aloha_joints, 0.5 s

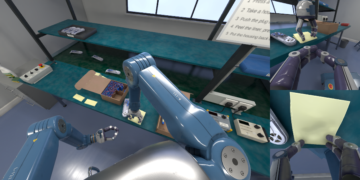R joints 108 -11 103 30 -9 112, 445 -171 773, -6 1 -100, -66 -75 3, 57, tips 0 -37 146, 12 37 147, -12 37 147. L joints 77 -1 77 88 -80 -91, 413 -9 786, -4 -98 -18, -100 4 -1, 0, tips 0 10 143, 12 -2 145, -12 -2 145. Torso joints 794. Camera 147 -31 1551, 58 -27 -77, -41 -91 1
[1.339, -0.009, 1.337, 1.542, -1.388, -1.591, 0.00, 0.000, 0.010, 0.143, 0.012, -0.002, 0.145, -0.012, -0.002, 0.145, 1.892, -0.184, 1.795, 0.516, -0.155, 1.952, 0.46, 0.000, -0.037, 0.146, 0.012, 0.037, 0.147, -0.012, 0.037, 0.147, 0.794]

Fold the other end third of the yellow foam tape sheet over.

[1.340, -0.010, 1.336, 1.542, -1.388, -1.589, 0.00, 0.000, -0.012, 0.131, 0.012, 0.016, 0.136, -0.012, 0.016, 0.136, 1.994, -0.190, 1.867, 0.575, -0.200, 1.896, 0.46, 0.000, -0.038, 0.146, 0.012, 0.037, 0.147, -0.012, 0.036, 0.148, 0.794]
